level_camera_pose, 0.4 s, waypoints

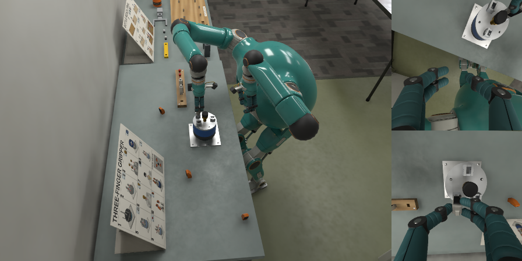R 13 976 963, 0 100 -4, 13 -4 -99, 12, tips 0 -15 145, 12 14 146, -12 14 146. L 210 892 886, 0 100 0, -40 0 92, 30, tips 0 24 145, 12 -23 147, -12 -23 146. Base. Camera 1153, 0 77 64, 100 0 0
R503744491500600496513496401012t500500500i500500500m500500500 L552723472500600500460500592030t500500500i500500500m500500500 B500500500

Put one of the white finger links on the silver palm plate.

R503745491500600496513496401017t500497500i500503500m500503500 Lt500499500i500501500m500499500
